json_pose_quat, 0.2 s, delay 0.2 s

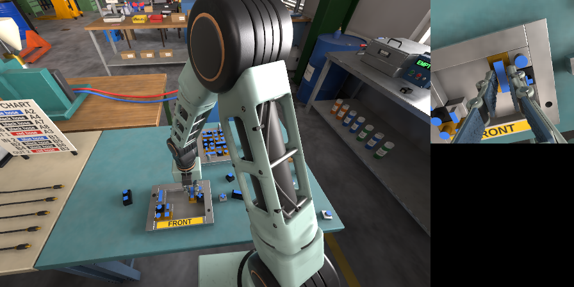R 355 197 58, -1 -1 -100, 3 -100 1, 18. Base. Camera 0 129 703, 69 -6 -72, -8 -100 0
{"arm": {"position": [0.355, 0.197, 0.058], "rotation": [0.003, 1.000, 0.014, -0.004], "gripper": 0.018}, "base": [0.000, 0.000, 0.000]}

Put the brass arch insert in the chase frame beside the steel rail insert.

{"arm": {"position": [0.351, 0.172, 0.088], "rotation": [0.003, 0.998, -0.059, -0.003]}}
